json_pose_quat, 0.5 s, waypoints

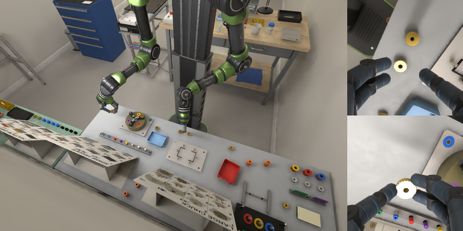R 425 -298 971, 0 -1 -100, -59 81 0, 17, tips 0 -18 145, 12 16 146, -12 16 146. L 288 159 934, 0 -1 -100, 86 52 -1, 36, tips 0 27 146, 12 -26 147, -12 -26 147. Base. Camera 762 405 1808, -48 -32 -81, -50 86 -4
{"right": {"position": [0.425, -0.298, 0.971], "rotation": [0.002, 0.311, -0.951, 0.003], "gripper": 0.017, "thumb": [0.000, -0.018, 0.145], "index": [0.012, 0.016, 0.146], "middle": [-0.012, 0.016, 0.146]}, "left": {"position": [0.288, 0.159, 0.934], "rotation": [0.001, 0.492, 0.871, -0.005], "gripper": 0.036, "thumb": [0.000, 0.027, 0.146], "index": [0.012, -0.026, 0.147], "middle": [-0.012, -0.026, 0.147]}, "base": [0.000, 0.000, 0.000]}

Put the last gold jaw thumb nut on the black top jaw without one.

{"right": {"position": [0.429, -0.203, 0.969], "rotation": [-0.001, 0.544, -0.839, -0.001], "gripper": 0.002, "thumb": [0.000, -0.009, 0.142], "index": [0.012, 0.008, 0.144], "middle": [-0.012, 0.008, 0.143]}, "left": {"position": [0.282, 0.181, 0.928], "rotation": [-0.001, 0.461, 0.887, 0.000]}}
